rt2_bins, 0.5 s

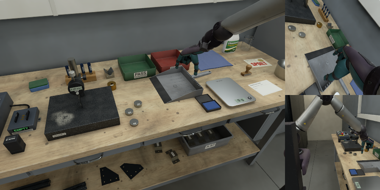R 184 -585 160, 0 0 -100, 58 -82 0, 57, tips 15 -3 125, 15 96 126, 6 43 74, -10 41 66, -21 39 59. Camera 599 49 603, -23 -74 -64, -96 30 0

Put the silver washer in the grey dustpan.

0 129 129 128 128 128 128 102 128 128 128 128 128 128 128 128 128 128 128 128 128 128 128
